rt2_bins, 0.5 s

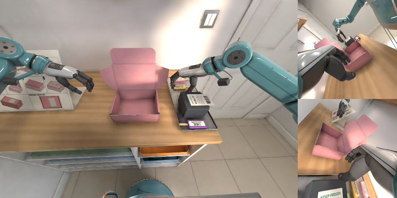R 510 -165 138, 5 10 -99, 53 84 11, 52, tips 15 14 125, 21 80 125, 4 81 125. L 501 267 155, 2 -26 -96, -6 96 -26, 36, tips 15 -21 124, 21 -72 125, 4 -73 125. Base. Camera 166 -3 452, 67 -3 -74, -4 -100 0

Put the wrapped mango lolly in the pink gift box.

0 178 96 124 115 136 19 118 128 128 128 128 128 128 128 128 128 128 138 133 129 128 130 158 128 128 128 128 128 128 128 128 128 128 128 128
